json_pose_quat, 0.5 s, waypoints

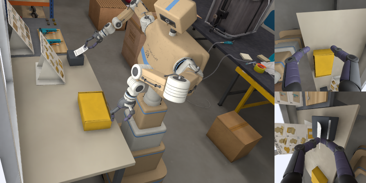R 336 -595 937, 73 3 -68, -68 -3 -73, 0, tips 0 -7 145, 0 5 145. L 360 270 1036, 18 0 -98, 98 0 18, 59, tips 0 38 146, 0 -38 147. Base. Camera 772 1043 1942, -41 -67 -62, -91 36 21
{"right": {"position": [0.336, -0.595, 0.937], "rotation": [0.288, -0.662, 0.633, -0.278], "gripper": 0.000, "thumb": [0.000, -0.007, 0.145], "index": [0.000, 0.005, 0.145]}, "left": {"position": [0.360, 0.270, 1.036], "rotation": [0.064, 0.706, 0.703, 0.061], "gripper": 0.059, "thumb": [0.000, 0.038, 0.146], "index": [0.000, -0.038, 0.147]}, "base": [0.000, 0.000, 0.000]}

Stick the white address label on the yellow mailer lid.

{"right": {"position": [0.359, -0.537, 0.995], "rotation": [0.277, -0.663, 0.641, -0.269], "thumb": [0.000, 0.000, 0.142], "index": [0.000, -0.003, 0.142]}, "left": {"position": [0.361, 0.270, 1.036]}}
